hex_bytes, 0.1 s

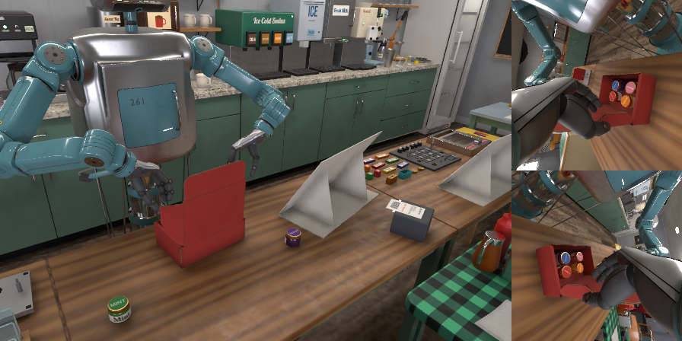R -233 491 805, 43 90 -12, 34 -4 94, 33, tips 15 21 124, 21 70 125, 4 69 125. L -17 492 989, 6 89 -45, 98 3 19, 32, tips 15 -23 124, 21 -71 125, 4 -70 125. Base. Camera 706, 2 44 90, 100 -4 0

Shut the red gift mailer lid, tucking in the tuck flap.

7E97E47A47F07CD7CEA868008008008008008008008008007FE8147BA80B80F7C3AF480080080080180C802800810808800800800
